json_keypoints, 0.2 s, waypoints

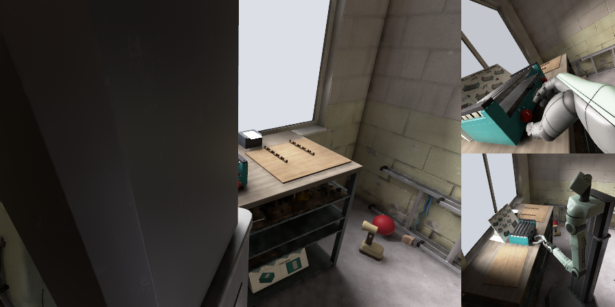R 144 -500 44, 59 -72 -37, -73 -67 11, 50, tips 20 21 148, 31 91 150, 8 91 149, -14 48 80. Base. Camera -248 176 633, 30 -85 -44, -94 -33 -1
{"arm": {"points": [72.3, -414.1, 87.8, 169.4, -476.4, 39.5, 117.8, -523.4, 47.6], "thumb": [19.7, 21.5, 148.3], "index": [30.6, 90.7, 150.0], "middle": [7.7, 90.9, 149.4], "ring": [-13.6, 48.4, 80.0]}, "base": [0.0, 0.0, 0.000]}

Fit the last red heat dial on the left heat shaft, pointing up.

{"arm": {"points": [75.3, -404.8, 122.7, 168.8, -453.8, 55.7, 126.9, -507.3, 73.0], "thumb": [19.8, 21.3, 148.3], "index": [30.5, 90.7, 149.9], "middle": [7.7, 91.0, 149.4], "ring": [-13.6, 48.4, 78.7]}}
